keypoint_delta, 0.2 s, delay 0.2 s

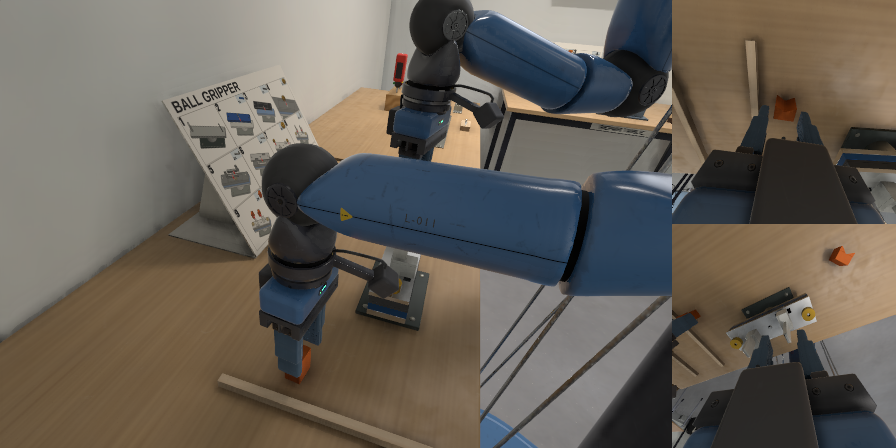R 129 247 515, 0 100 0, 52 0 85, 37. L -20 375 314, 0 100 0, 41 -1 91, 42. Base. Camera 426, 3 52 85, 100 -6 0

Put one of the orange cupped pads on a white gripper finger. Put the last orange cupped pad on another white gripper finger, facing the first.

R500507561488501506513500498 L500508500500500500500500500 B500500500
